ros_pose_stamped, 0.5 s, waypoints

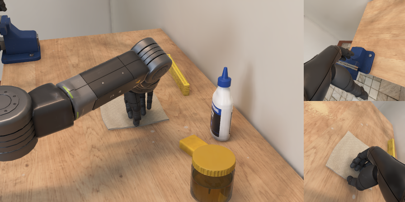R 441 -573 897, 0 0 -100, 72 70 0, 21, tips 15 28 124, 21 64 125, 4 64 125, -12 65 122, -28 67 109. L 503 -20 1073, 0 0 -100, -100 0 0, 96, tips 15 12 123, 21 -106 124, 4 -106 125, -13 -107 122, -28 -104 102. Camera -242 -1012 1397, 76 43 -49, 49 -87 -1
right_pose: {position: {x: 0.4414, y: -0.5729, z: 0.8973}, orientation: {x: 0.388, y: 0.922, z: 0.000, w: 0.003}}
right_gripper: {position: 0.0211}
right_thumb: {thumb_x: 0.0152, thumb_y: 0.0282, thumb_z: 0.1241}
right_index: {index_x: 0.0209, index_y: 0.0644, index_z: 0.1255}
right_middle: {middle_x: 0.0041, middle_y: 0.0642, middle_z: 0.1254}
right_ring: {ring_x: -0.0124, ring_y: 0.0650, ring_z: 0.1218}
right_little: {little_x: -0.0278, little_y: 0.0675, little_z: 0.1092}
left_pose: {position: {x: 0.5035, y: -0.0196, z: 1.0732}, orientation: {x: 0.708, y: -0.707, z: -0.001, w: 0.000}}
left_gripper: {position: 0.0960}
left_thumb: {thumb_x: 0.0151, thumb_y: 0.0120, thumb_z: 0.1231}
left_index: {index_x: 0.0211, index_y: -0.1057, index_z: 0.1242}
left_middle: {middle_x: 0.0040, middle_y: -0.1062, middle_z: 0.1253}
left_ring: {ring_x: -0.0125, ring_y: -0.1069, ring_z: 0.1216}
left_little: {little_x: -0.0281, little_y: -0.1044, little_z: 0.1022}

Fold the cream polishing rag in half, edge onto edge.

right_pose: {position: {x: 0.4406, y: -0.5731, z: 0.8936}, orientation: {x: 0.388, y: 0.922, z: -0.001, w: 0.002}}
right_gripper: {position: 0.0036}
right_thumb: {thumb_x: 0.0153, thumb_y: 0.0351, thumb_z: 0.1242}
right_index: {index_x: 0.0209, index_y: 0.0532, index_z: 0.1257}
right_middle: {middle_x: 0.0041, middle_y: 0.0542, middle_z: 0.1255}
right_ring: {ring_x: -0.0125, ring_y: 0.0542, ring_z: 0.1218}
right_little: {little_x: -0.0280, little_y: 0.0566, little_z: 0.1093}
left_pose: {position: {x: 0.5035, y: -0.0198, z: 1.0732}, orientation: {x: 0.708, y: -0.707, z: -0.001, w: 0.000}}
